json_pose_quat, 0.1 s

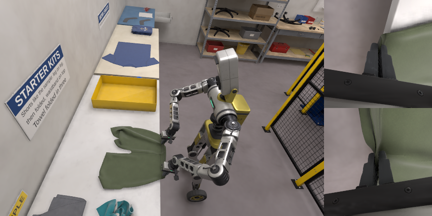R 405 41 834, 30 -1 -95, 94 17 29, 5. L 406 304 831, 30 -1 -95, 95 -3 30, 3. Base. Camera 573 882 2010, -10 -72 -68, -99 4 11
{"right": {"position": [0.405, 0.041, 0.834], "rotation": [0.117, 0.636, 0.757, 0.094], "gripper": 0.005}, "left": {"position": [0.406, 0.304, 0.831], "rotation": [0.110, 0.708, 0.689, 0.105], "gripper": 0.003}, "base": [0.000, 0.000, 0.000]}

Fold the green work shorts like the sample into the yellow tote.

{"right": {"position": [0.405, 0.040, 0.834], "gripper": 0.045}, "left": {"gripper": 0.001}}
